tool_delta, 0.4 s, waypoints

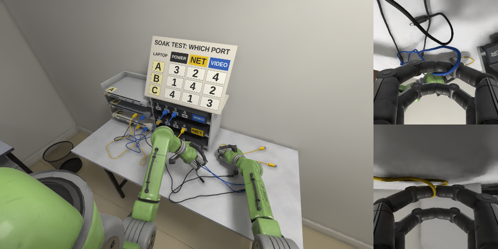R 210 711 592, -23 50 84, -97 0 -26, 0, tips 18 -8 131, 18 7 131, -18 5 131, -18 -5 131. L 70 617 450, 62 77 17, -26 0 97, 0, tips 19 4 131, 18 -5 132, -18 -5 132, -18 5 132. Base. Head 25 41. Camera 1540, 0 66 75, 100 0 0

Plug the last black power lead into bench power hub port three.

R500500500500500500560t500469507i500532508m500534507r500467507 L500500500500500500501t500487490i500522484m500522483r500479483 B500500500 E499500
